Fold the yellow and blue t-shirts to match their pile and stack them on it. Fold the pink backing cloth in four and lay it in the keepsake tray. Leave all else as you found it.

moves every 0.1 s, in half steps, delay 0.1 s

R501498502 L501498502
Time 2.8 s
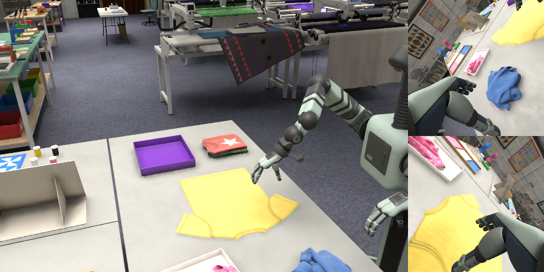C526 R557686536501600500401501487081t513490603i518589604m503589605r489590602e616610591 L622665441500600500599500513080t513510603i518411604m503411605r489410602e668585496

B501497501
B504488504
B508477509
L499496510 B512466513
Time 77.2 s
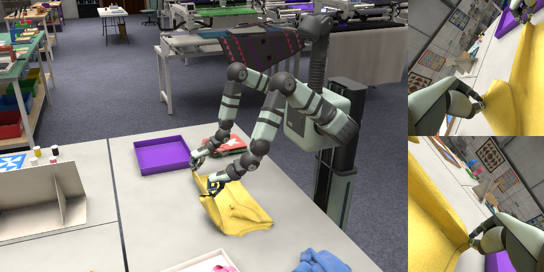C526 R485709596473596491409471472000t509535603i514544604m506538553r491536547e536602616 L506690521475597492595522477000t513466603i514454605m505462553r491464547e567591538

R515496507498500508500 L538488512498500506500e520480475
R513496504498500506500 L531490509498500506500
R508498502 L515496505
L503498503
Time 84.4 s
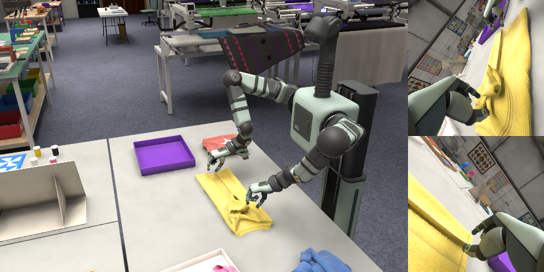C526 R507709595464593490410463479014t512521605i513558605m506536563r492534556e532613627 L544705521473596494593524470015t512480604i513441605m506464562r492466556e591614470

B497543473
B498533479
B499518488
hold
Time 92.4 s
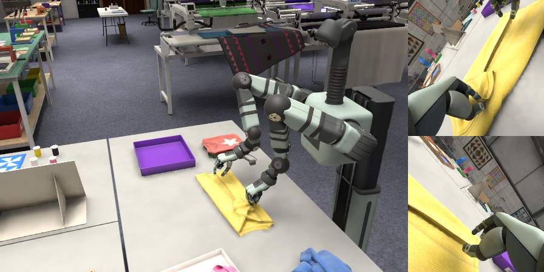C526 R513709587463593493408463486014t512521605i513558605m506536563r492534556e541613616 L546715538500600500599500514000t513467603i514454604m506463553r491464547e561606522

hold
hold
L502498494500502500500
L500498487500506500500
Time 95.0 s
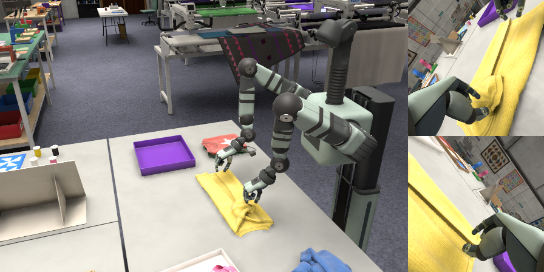C526 R516707592478597492409477466014t512521605i513558605m506536563r492534556e549598623 L543707532500600500600500497012t513478604i512443606m505464562r492466555e565598503

R506494521504474495500 L474480515500520500500
R506494521504474495500 L467482525500522500500
R506494523504474495500 L460482534500524500500
R508494523504472495500 L456482541502522501500
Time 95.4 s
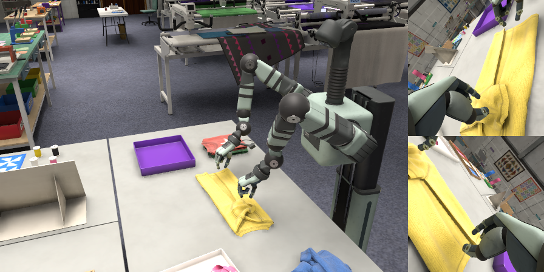C526 R517706597486599492416483448014t512521605i513558605m506536563r492534556e552597633 L537703536500600500598500482012t513478604i512443606m505464562r492466555e568597496

R508494523504472495500 L453484544502522501500
R506494523506474495500 L450488547500524500500
R504496520506474495500 L447490551500524500500
R505496518506474495500 L446490553500522500500
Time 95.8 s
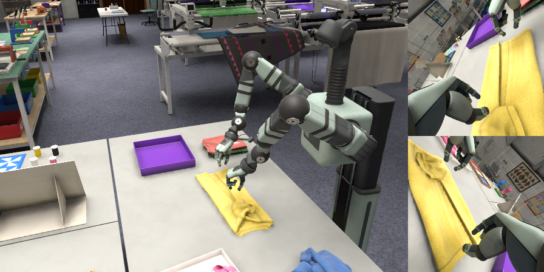C526 R518705602491599492428488432014t512521605i513558605m506536563r492534556e555595639 L526700546500600500594500465012t513478604i512443606m505464562r492466555e567598496

R508496515504474493500 L452492554500522500500
R507496511504474493500 L456492556502522501500
R508498509504476495500i500501500 L460496555502522501500t500501500
R509498505502478499500 L465498554499520502500
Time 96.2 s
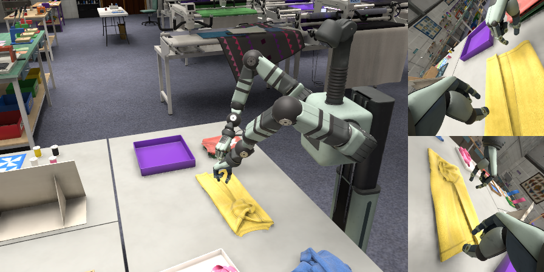C526 R519704606497600495443494418014t512521605i513558605m506536563r492534556e556594640 L514698558500600500586500450012t513478604i512443606m505464562r492466555e563601502

R507500504502480501500t500499500i500501500 L467502559499516502500t500502500i500499499
R507502504502482499500i500501500 L465506567502516501500
R507506504502482499500t500498500i500501500 L461510572502516501500t500502500i500498500
R508506502502482499500t500499500i500501500 L461512572500516500500t500501500
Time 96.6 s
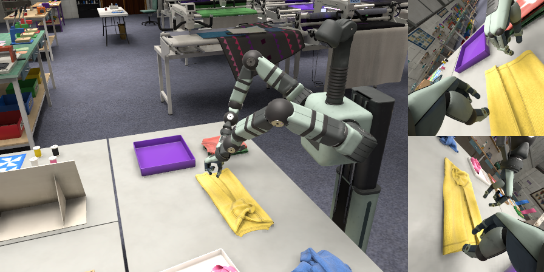C526 R520705607499600496456496410015t512520605i513559605m506536563r492534556e555595640 L506699571500600500578500438013t513479604i513443605m505464562r492466555e560607512

R508506502502480499500t500499500i500501500 L464514570500516500500t500501500i500498500
R506508502504480501500i500501500 L469516568502516501500t500501500
R506510500502482501500t500498500i500502500 L476518559501516502500t500502500i500498500
R506510500502482499500 L478518550501516502500
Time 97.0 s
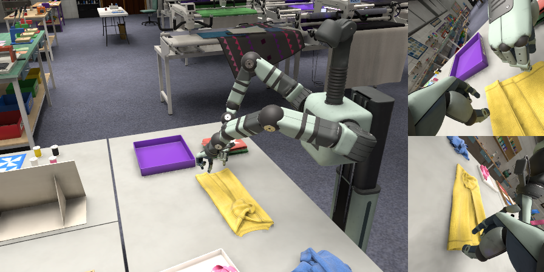C526 R521707608499600498470498405017t512519605i513560606m506536563r492534556e553597639 L497702587501600500570499429016t513481604i513440605m505464562r492466555e557618526

R504510501502482499500 L484518539499516502500t500502500
R502510501502480501500 L490518526500518500500i500499500e501558523
R502512499502484501500 L496516513502514501500e498550512
R503512497 L500516500e499532504
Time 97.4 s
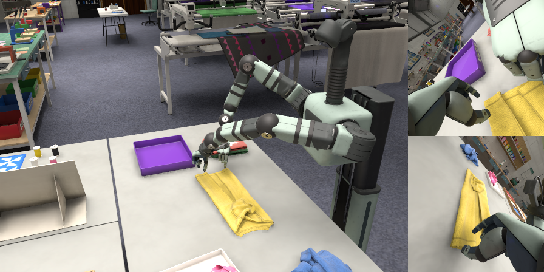C526 R521709608500600499484499401019t512517605i513561606m506536563r492534556e551599637 L493707597500600500560499420018t512482604i513439605m505464562r492466555e557630535

R503512497 L503518497e501526504
R502514499 L503518497e503526505
R504518501 L502520499e500530506
R504520501 L502522499e503536503
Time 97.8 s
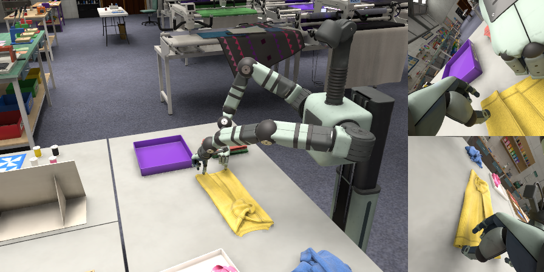C526 R522713608500600500487500401019t512517605i513561606m506536563r492534556e549602637 L493711597500600500558500419019t512483604i513438605m505464562r492466555e557635535

R502516499 L505518497
R503506497 L504506495
hold
hold
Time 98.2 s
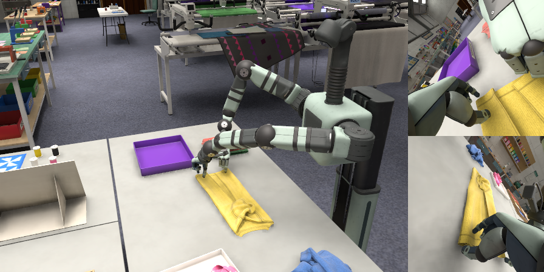C526 R522716608500600500487500401019t512517605i513561606m506536563r492534556e548605637 L492715597500600500558500419019t512483604i513438605m505464562r492466555e557640535

hold
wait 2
L505498497
R503498497
hold
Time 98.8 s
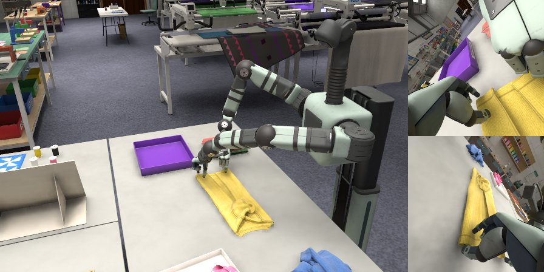C526 R522716608500600500487500401019t512517605i513561606m506536563r492534556e548605637 L493715597500600500558500419019t512483604i513438605m505464562r492466555e557639535

hold
L503498497
hold
R502502499 L505502497
R502508499 L505508497
R501512498 L505512497
